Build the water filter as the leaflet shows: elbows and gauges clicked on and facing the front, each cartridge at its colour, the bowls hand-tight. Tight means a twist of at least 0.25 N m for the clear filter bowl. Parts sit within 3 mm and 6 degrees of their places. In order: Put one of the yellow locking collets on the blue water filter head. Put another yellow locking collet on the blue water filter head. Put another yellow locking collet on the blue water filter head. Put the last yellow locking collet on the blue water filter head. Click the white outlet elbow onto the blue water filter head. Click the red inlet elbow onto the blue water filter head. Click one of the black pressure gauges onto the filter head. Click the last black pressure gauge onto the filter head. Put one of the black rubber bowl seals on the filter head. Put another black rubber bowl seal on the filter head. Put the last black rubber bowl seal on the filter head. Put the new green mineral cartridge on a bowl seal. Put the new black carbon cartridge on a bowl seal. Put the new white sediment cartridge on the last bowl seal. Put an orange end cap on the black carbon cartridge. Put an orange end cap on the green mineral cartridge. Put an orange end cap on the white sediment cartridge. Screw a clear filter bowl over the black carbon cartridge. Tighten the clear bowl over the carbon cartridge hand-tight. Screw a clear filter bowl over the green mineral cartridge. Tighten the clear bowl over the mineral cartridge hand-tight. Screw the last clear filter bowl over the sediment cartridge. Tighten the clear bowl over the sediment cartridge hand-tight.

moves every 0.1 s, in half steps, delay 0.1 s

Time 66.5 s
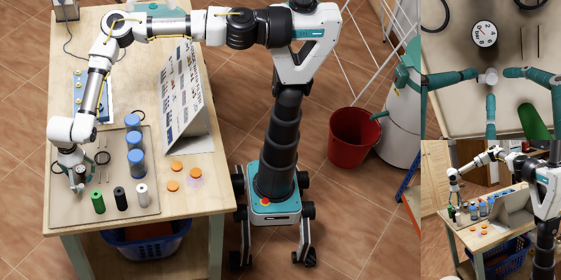C551 R390876503500600500588500453042t500472700i524514699m476514700e431768580

R504530503
R504520503
hold
hold
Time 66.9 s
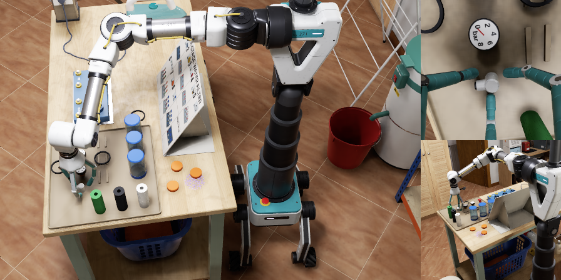C551 R390881503500600500588500453042t500472700i524514699m476514700e431768578

hold
R504498503
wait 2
Rt500506500i496498501m506497500
Rt500512500i491495501m510494500
Rt500513500i490494501m511494500
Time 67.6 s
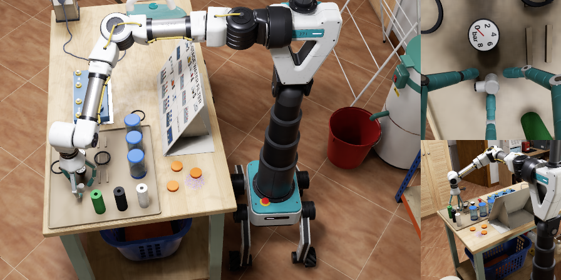C551 R390882503500600500588500453040t500474700i523513699m478513700e431769578

Rt500506500i495497500m505497500
Rt500502499i497499499m502499499
Rt500507497i491495496m508495496
Rt500511496i486492494m514491494
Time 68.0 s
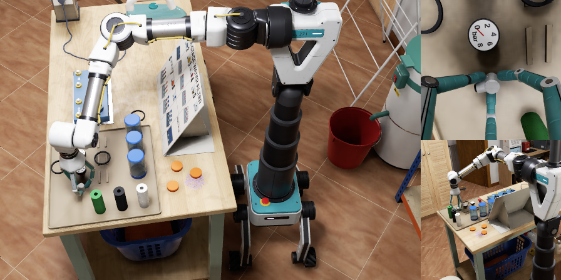C551 R390882503500600500588500453020t500484700i515509700m486508700e431769578

Rt500516495i480488492m520488492
R504494503t500520493i475486489m526485489
R504488503t500520492i474485488m526485488
R503480501t500519493i475486489m525485489
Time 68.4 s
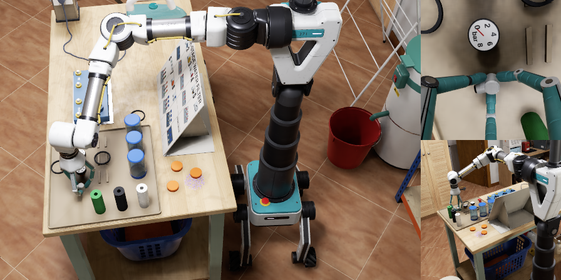C551 R390882503500600500588500453015t500487699i513508699m488507699e431769578

R504472503t500517494i476486490m524486490
R501460511m524485489
R500448522
R495440546
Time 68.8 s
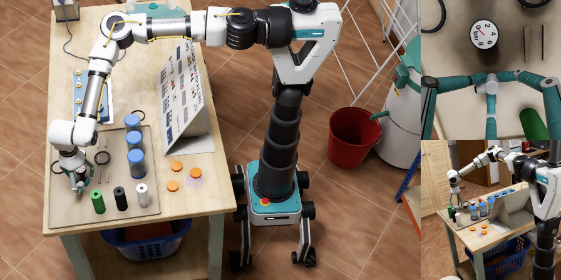C551 R390878503500600500588500453015t500487698i513508699m488508699e431768579

R488438581e502494576
R483442613e508494602
R479450640e517496618
R476458655t500516494i477487490m523486489
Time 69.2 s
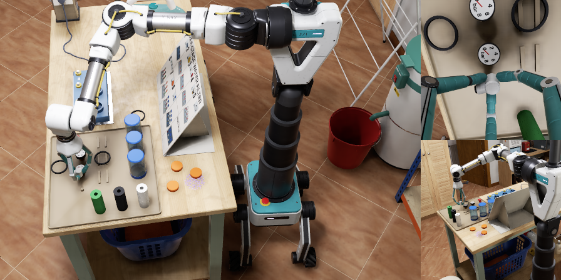C551 R388869513500600500588500453015t500487698i513508699m488508699e431766592

R473466663
R472472666
R473476668t500517494i476486490m524485489e539486604
R473480668e542490598
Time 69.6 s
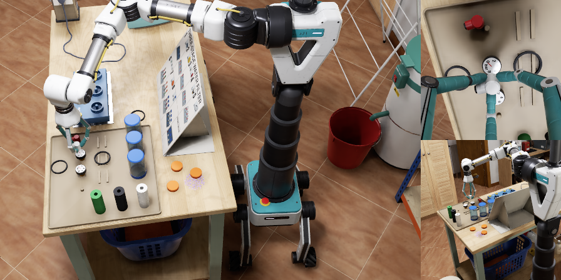C551 R384864538500600500588500453015t500487698i513508699m488508699e436764612

R473484668e542498589
R473490659e539500574
R477500645
R481512618
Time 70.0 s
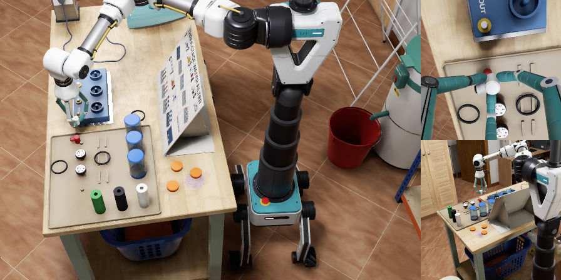C551 R379861565500600499588500453015t500487698i513508699m488507699e444762629

R488522588
R492524554
R497524529
R499518512
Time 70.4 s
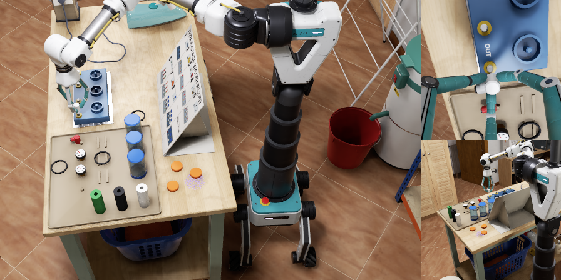C551 R376864582500600499588500453015t500487698i513508699m488507699e448762635

R501512502
hold
Rt500516494i476487490m524486489
R504498498
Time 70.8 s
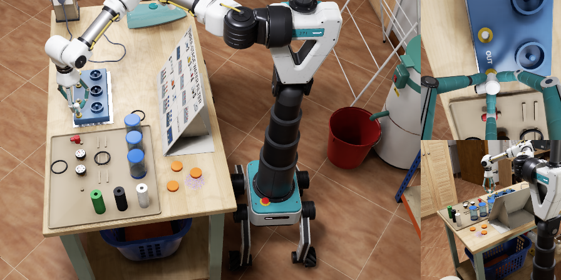C551 R376867583500600500588500453015t500487698i513508699m488507699e448763635

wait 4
R504498495
hold
hold
R503498496
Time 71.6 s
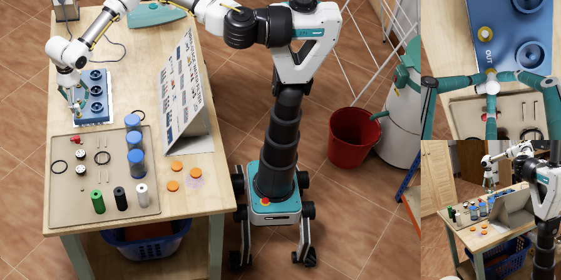C551 R376867583500600500588500453015t500487698i513508699m488508699e448763635

hold
hold
R502500499499510498500
R500502500496520497500t500517494i475487489m525485488
R500506500496522497500
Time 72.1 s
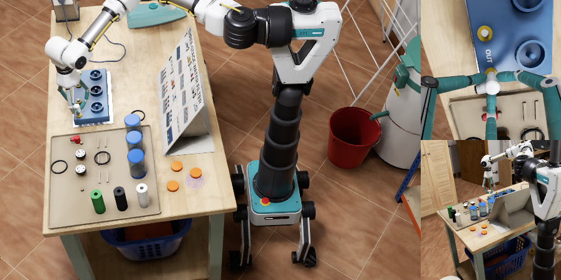C551 R376867583500600500587499451015t500487698i513508699m488508699e447763635

R502510499496518497500
R504514498499510498500
R503518496
R503520496
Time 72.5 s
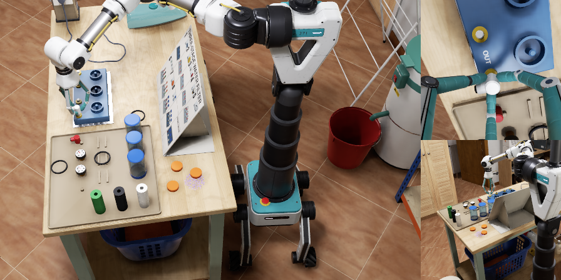C551 R376870583502600498582497443015t500488698i513508699m488508699e447764635

R501520497
R504518498
R504514498e492520489
hold
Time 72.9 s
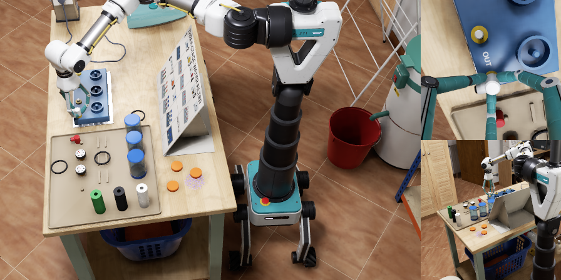C551 R375873583502600498582497443015t500488698i513508699m488508699e446765633

hold
R504502498
R504498498i474486489m525485488
R504496498
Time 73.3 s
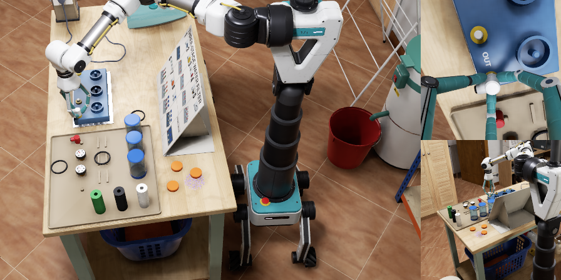C551 R376873583502600498582497443015t500487698i513508699m488507699e446767634

R504494498
hold
R503494496
hold
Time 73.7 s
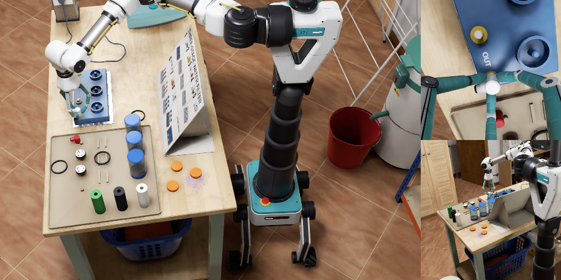C551 R376873583502600498582497443015t500487698i513508699m488507699e447766634

hold
Rt500509497i487493495m513492495
R504496498t500500499i499500500m500500501
R504498498t500499500i501500500m499500500
Rt500499500i501501500m499501500
Rt500499500i501501499m499501499
R502496499t500498500i502501500m498501500
R502486499t500490500i507504500m492504500
R502472499t500490501
